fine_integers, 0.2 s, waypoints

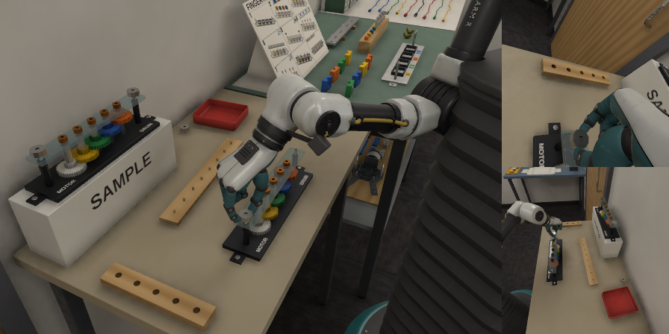R 506 -208 87, 0 0 -100, 100 3 0, 10, tips 11 29 124, 16 63 125, 7 45 63, -11 43 56, -22 42 51. Base. Camera 765 300 608, -38 -71 -59, -88 47 0
50650,-20820,8682,-21882,-22513,53,983,1110,2937,12371,1608,6292,12510,656,4548,6257,-1055,4275,5614,-2192,4179,5084,0,0,0

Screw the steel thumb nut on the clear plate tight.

50621,-20718,8522,-22309,-22199,143,0,1944,4232,12065,1730,5160,12173,655,4552,6251,-1078,4305,5607,-2150,4180,5074,-2,-1,4
